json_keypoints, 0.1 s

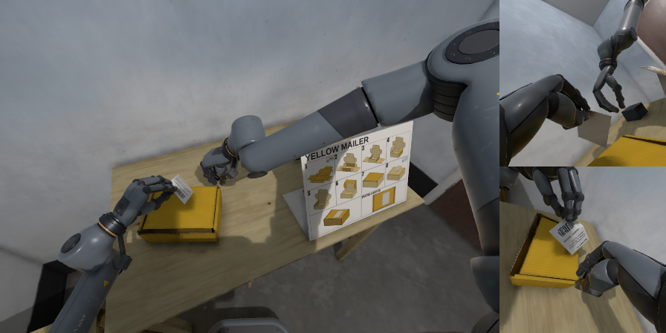R 513 82 168, -3 -5 -100, 43 90 -5, 5, tips 17 36 124, 24 58 124, 6 58 125, -14 58 121. L 459 206 201, 64 -59 -49, -44 24 -87, 0, tips 16 -41 122, 24 -52 124, 6 -50 123, -13 -46 121. Base. Head -2 49. Camera 128 -2 669, 66 -2 -75, -3 -100 0
{"right": {"points": [516.1, 87.9, 288.0, 507.5, 71.0, 168.9, 518.3, 93.7, 167.5], "thumb": [16.6, 35.9, 123.8], "index": [24.5, 57.6, 124.4], "middle": [5.6, 57.6, 124.8], "ring": [-13.5, 57.8, 121.1]}, "left": {"points": [381.6, 277.1, 259.4, 454.3, 208.7, 192.1, 463.0, 203.8, 209.4], "thumb": [15.7, -41.0, 122.3], "index": [23.9, -51.6, 124.1], "middle": [5.6, -50.4, 123.2], "ring": [-12.5, -46.4, 120.8]}, "base": [0.0, 0.0, 0.000], "head": [-0.028, 0.851]}

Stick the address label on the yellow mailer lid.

{"right": {"points": [516.4, 95.9, 283.9, 507.8, 79.0, 164.7, 518.7, 101.8, 163.4], "thumb": [17.0, 36.0, 123.0], "index": [24.4, 57.7, 124.2], "middle": [5.6, 58.1, 124.5], "ring": [-13.9, 57.7, 121.1]}, "left": {"points": [381.1, 274.4, 250.3, 455.5, 207.9, 182.9, 464.4, 203.2, 200.3], "thumb": [17.7, -50.0, 119.3], "index": [22.9, -44.6, 121.1], "middle": [5.6, -46.4, 121.2], "ring": [-12.5, -45.3, 120.3]}, "head": [-0.026, 0.851]}
